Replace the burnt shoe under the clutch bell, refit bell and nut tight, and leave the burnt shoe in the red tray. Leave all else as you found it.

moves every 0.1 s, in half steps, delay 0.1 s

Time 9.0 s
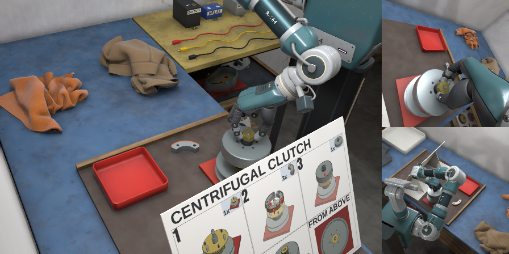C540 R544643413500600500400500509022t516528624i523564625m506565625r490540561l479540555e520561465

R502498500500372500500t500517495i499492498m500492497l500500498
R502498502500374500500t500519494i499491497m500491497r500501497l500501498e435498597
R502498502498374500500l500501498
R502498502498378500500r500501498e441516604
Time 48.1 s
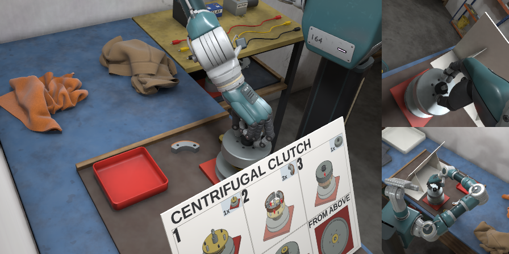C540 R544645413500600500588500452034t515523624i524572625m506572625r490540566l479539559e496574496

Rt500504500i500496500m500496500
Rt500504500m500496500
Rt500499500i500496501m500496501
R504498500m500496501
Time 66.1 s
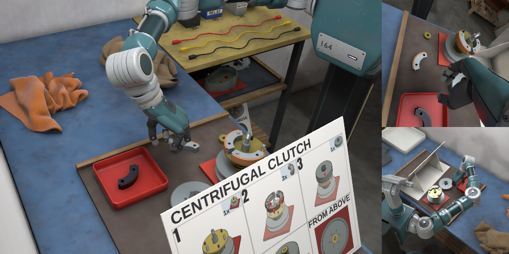C540 R497654414483598496596518520026t515527624i523567625m506569625r490540566l479539559e500594485

R546532561500400502500e493500521
R544532563500402502500
R542530561500408502500t500499500
R540528557500422500500
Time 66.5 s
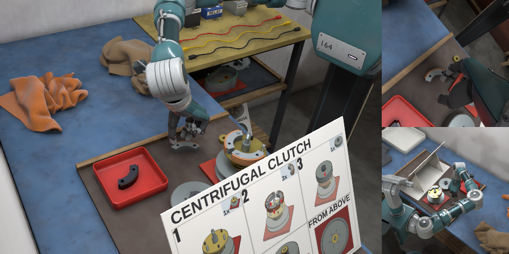C540 R506660426487598484561521577028t515525625i523568626m506569625r490540566l478539560e498595490

R538526552500442500500
R529520538500464500500e495500518
R520514525500482500500
R511506511
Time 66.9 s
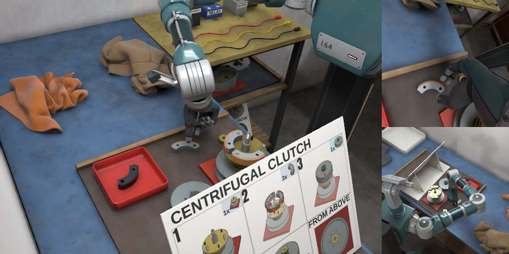C540 R513665435494598480529521593029t515525624i523568626m506569625r490540566l478539560e497596496

hold
hold
hold
R500510498
R500524496
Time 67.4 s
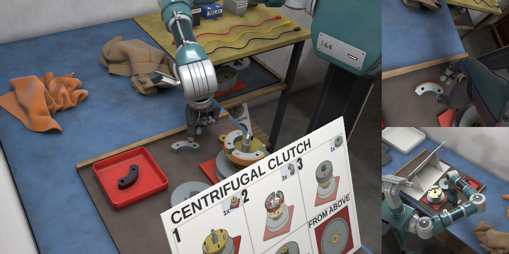C540 R513666436494598480528521594029t515525624i523568626m506569625r490540566l478539560e497596497

R500536498
R500540500t500503500i500496500m500497500
R502534500t500505500i500494500m500495500
R502522500t500505500i500493500m500495500
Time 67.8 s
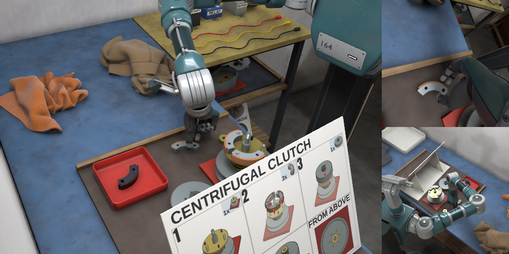C540 R513672436494598480528521594027t515526624i523568626m506568625r490540566l478539560e497599496

Rt500505500i500493500m500494500
Rt500499500i500499500m500494500
Rt500502499i500497499m500499499
Rt501510497i500494498m500497498r500500499l500500499
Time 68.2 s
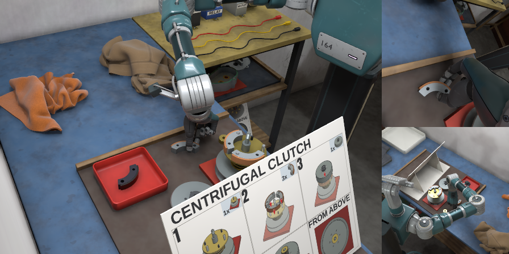C540 R513675436494598480528521594019t515528625i524562626m506562626r490540566l478539560e497601496

Rt502519495i499491497m499495497r500500497l501500497
Rt502523493i498489497m499492497
Ri498489496r500500497l501501497
R504496500m500491496r500500497l501500497
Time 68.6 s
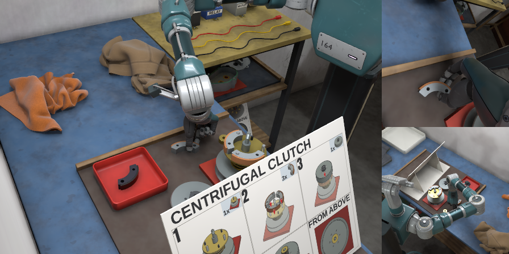C540 R513675436494598480528521594016t515530624i524561626m506562625r490540564l479539557e497601496

R504484500t503520493r500500497l500500498
R504462500500502500500r500500497l500500498
R504436500500508500500
R512410495500522502500i498488496r500501497l500501498e496458506
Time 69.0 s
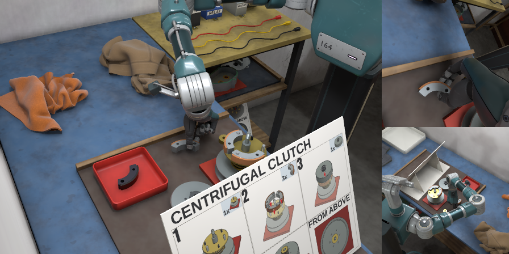C540 R513672436494598480528521594016t515531624i524561626m506562625r490540560l479540555e497599496

R521388488500544502500e500448504
R541378479500562500500e502450498
R564384469500570500500r499501499l500501498e505454490
R585400458500572500500e510456473
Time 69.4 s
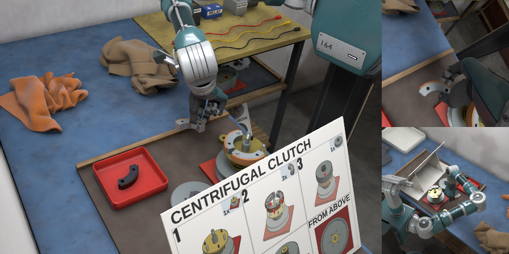C540 R516652434488598482552521583016t515531624i524561626m506562625r490541558l479541553e497590497

R605424449500574500500e513464463
R616448444500574500500r500501499e517470455
R620468440500572498500e520478446
R609488446500560498500e519486453
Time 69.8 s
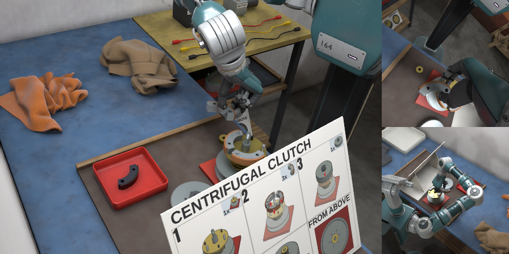C540 R535635424481598490586521546016t515531624i524561626m506562625r490541557l478541551e499582490

R591506456500542498500e519494455
R562526472498524500500
R531546484498512500500
R510554495
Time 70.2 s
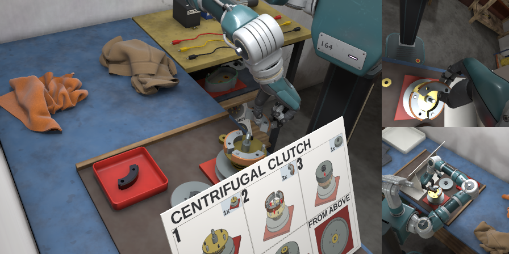C540 R553635415479598497596521517016t515531624i524561626m506562625r490542556l478541551e503580480

R502546502
R502528502
R504512502
hold
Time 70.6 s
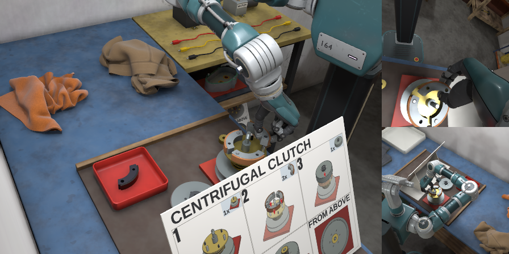C540 R554644415479598497597521515016t515531624i524561626m506562625r490542556l478541551e503585479

hold
hold
R502500498508500493500
R502502496515502489500
